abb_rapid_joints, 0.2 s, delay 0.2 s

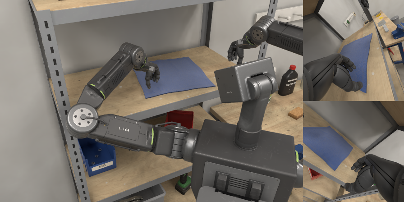R joints 146 12 -108 84 124 -59 33, 464 83 1519, 4 6 -100, 80 60 7, 40, tips 13 14 104, 18 66 105, 3 68 105, -10 68 102, -23 69 91. L joints 58 123 -24 123 124 -68 5, 322 382 1445, 8 -3 -100, -97 21 -9, 39, tips 13 -15 105, 18 -66 106, 3 -66 105, -10 -67 102, -24 -69 92. Torso joints 931. Camera -602 44 2010, 78 29 -55, 34 -94 -1
T_ROB_R: MoveAbsJ [146.4,12.5,-108.1,84.1,124.2,-58.5,33.0], vmax, fine, tool0;
T_ROB_R: g_MoveTo 40.5;
T_ROB_R: Set_thumb [12.7,14.0,104.3];
T_ROB_R: Set_index [17.6,66.0,105.3];
T_ROB_R: Set_middle [3.4,68.3,105.1];
T_ROB_R: Set_ring [-10.4,67.6,102.3];
T_ROB_R: Set_little [-23.0,69.2,91.4];
T_ROB_L: MoveAbsJ [58.0,122.5,-23.7,123.1,123.7,-68.3,5.0], vmax, fine, tool0;
T_ROB_L: g_MoveTo 38.8;
T_ROB_L: Set_thumb [13.0,-14.5,104.7];
T_ROB_L: Set_index [17.7,-65.5,105.7];
T_ROB_L: Set_middle [3.4,-66.4,105.1];
T_ROB_L: Set_ring [-10.3,-67.0,102.4];
T_ROB_L: Set_little [-23.5,-69.0,91.6];
Set_torso [931.2];

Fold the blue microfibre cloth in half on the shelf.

T_ROB_R: MoveAbsJ [134.4,11.3,-101.9,81.2,124.3,-52.4,13.6], vmax, fine, tool0;
T_ROB_R: g_MoveTo 42.4;
T_ROB_R: Set_thumb [12.7,12.2,104.6];
T_ROB_R: Set_index [17.6,67.0,105.3];
T_ROB_R: Set_middle [3.4,67.3,105.1];
T_ROB_R: Set_ring [-10.5,66.8,102.3];
T_ROB_R: Set_little [-22.9,69.0,91.3];
T_ROB_L: MoveAbsJ [57.1,122.4,-25.5,120.7,122.4,-68.7,3.2], vmax, fine, tool0;
T_ROB_L: g_MoveTo 42.2;
T_ROB_L: Set_thumb [13.0,-11.9,104.4];
T_ROB_L: Set_index [17.7,-66.7,106.2];
T_ROB_L: Set_middle [3.3,-66.6,105.4];
T_ROB_L: Set_ring [-10.3,-66.8,102.4];
T_ROB_L: Set_little [-23.5,-69.8,91.6];
